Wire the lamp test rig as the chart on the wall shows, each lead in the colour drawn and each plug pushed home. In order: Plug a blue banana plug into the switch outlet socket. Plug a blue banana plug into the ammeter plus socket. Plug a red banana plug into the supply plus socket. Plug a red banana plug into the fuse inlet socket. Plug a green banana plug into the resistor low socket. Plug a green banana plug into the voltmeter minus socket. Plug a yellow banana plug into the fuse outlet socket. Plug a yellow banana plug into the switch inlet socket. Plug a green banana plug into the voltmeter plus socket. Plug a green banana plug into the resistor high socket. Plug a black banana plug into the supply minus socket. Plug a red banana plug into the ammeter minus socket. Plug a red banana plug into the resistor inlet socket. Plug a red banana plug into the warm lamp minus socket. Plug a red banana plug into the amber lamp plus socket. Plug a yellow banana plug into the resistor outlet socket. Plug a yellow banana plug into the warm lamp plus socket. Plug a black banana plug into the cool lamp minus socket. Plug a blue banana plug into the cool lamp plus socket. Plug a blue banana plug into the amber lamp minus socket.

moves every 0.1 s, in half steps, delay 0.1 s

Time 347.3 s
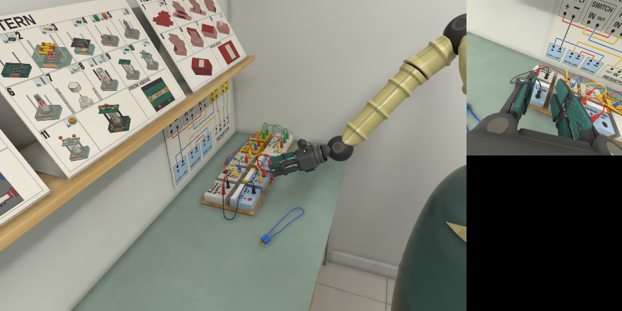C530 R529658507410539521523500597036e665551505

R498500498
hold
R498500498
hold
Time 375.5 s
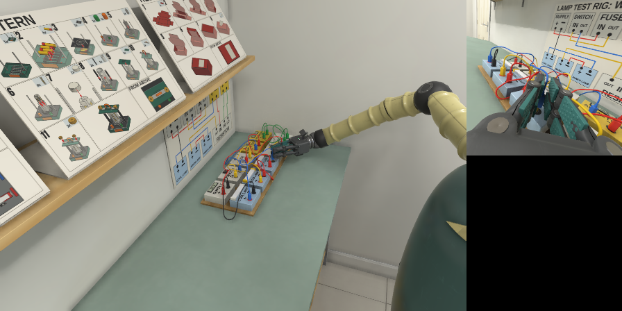C530 R535679570405505468468500595011e665608524

R500512498
R500514498
R500512498e502514502
R500514498e504510500
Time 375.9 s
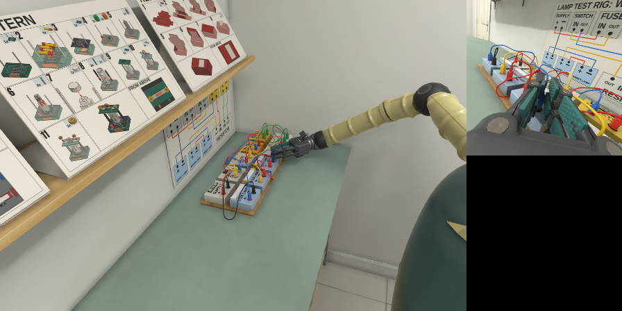C530 R535681570405505468468499595011e665609524

R500516500
R500516500
R500514498
R500516498
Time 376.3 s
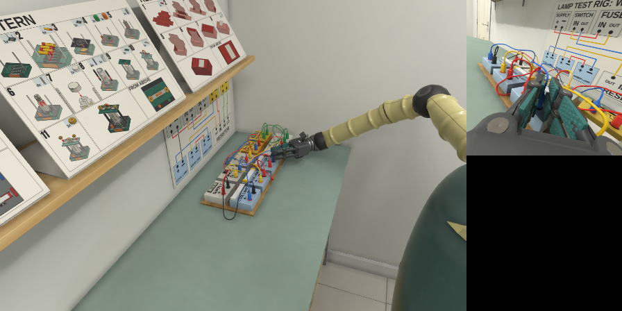C530 R535682570405504468468499595011e665611524

R500518498
R500502500500500498500
hold
hold
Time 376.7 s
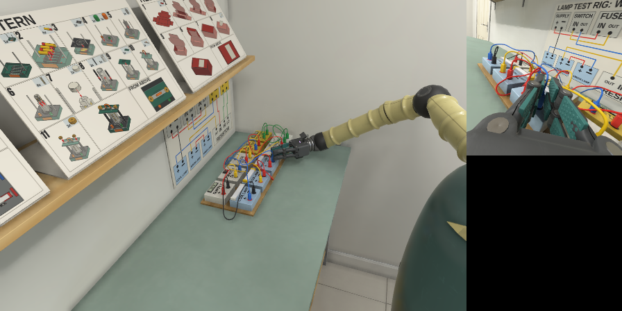C530 R535682570405504468468500595011e665611524

hold
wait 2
R500500500500500500500
hold
hold
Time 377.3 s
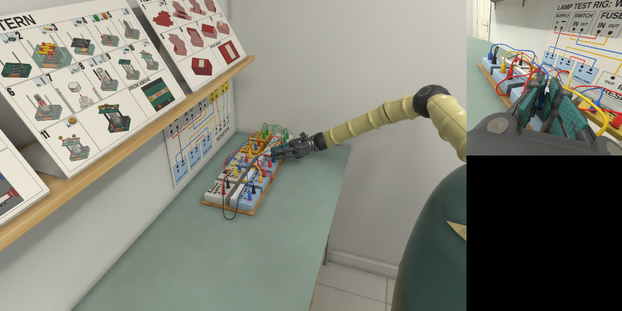C530 R535682570405503468468500595011e665611524

hold
R500500500500500500515
R500500500500500500511
hold
R498498498
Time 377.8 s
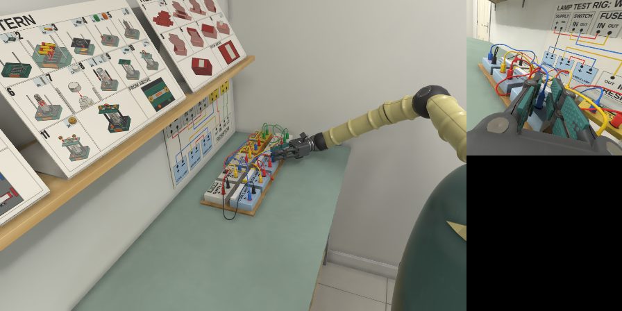C530 R535682570405503468468500595023e665611524

R500498498502500498500
R502498498
R510494501500500498500
R525490505
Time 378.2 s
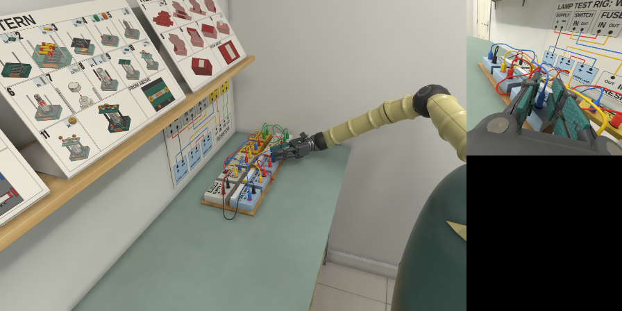C530 R536682570405504468468499595022e665610524

R539480508
R551466507
R560450496502500498506
R570438475501500494500
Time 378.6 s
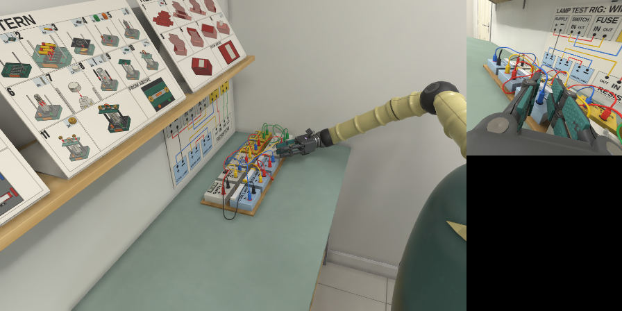C530 R544678571405505468468500595022e672607523

R570432456503498488532e599442467
R553444452506498479500e585444467
R536458458509498475500e557434468
R526466463511498471525e535426470
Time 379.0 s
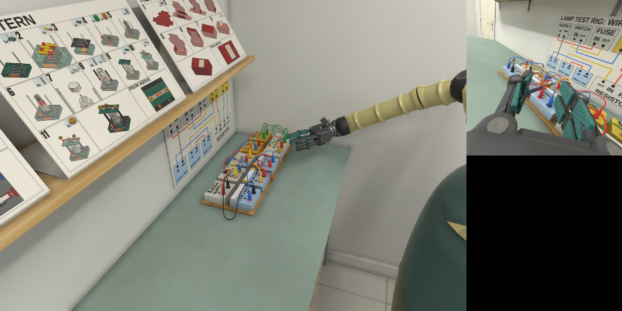C530 R559664563406517469469500595058e694591515

R524468461511498469500e529428469
R522468459511498469500e517422468
R520472464509498469503e499410468
R515478470506498477500e493420471
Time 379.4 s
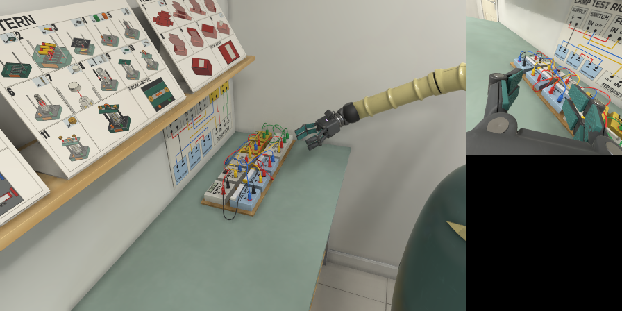C530 R564658556412536471469500595083e699579510

R509484475505498487500e492446479
R507492487e495472488
R502496498500500498500
hold
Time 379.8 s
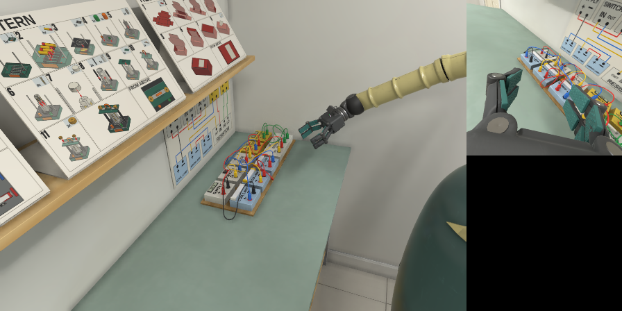C530 R567654551416547472468500595085e698567505

R498500498
hold
hold
hold
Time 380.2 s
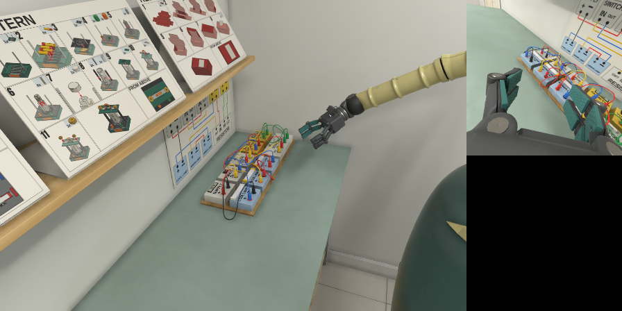C530 R567655551416547472468500595085e698567505

hold
hold
hold
hold
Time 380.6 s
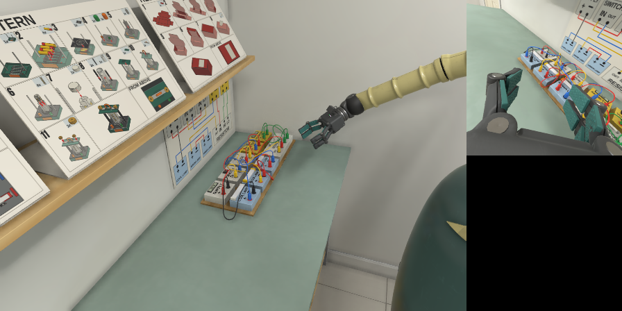C530 R567655551416547472468500595085e698567505

hold
hold
hold
hold
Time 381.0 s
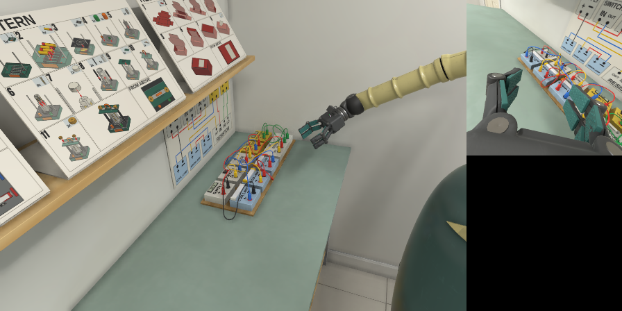C530 R567655551416547472468500595085e698567505

done
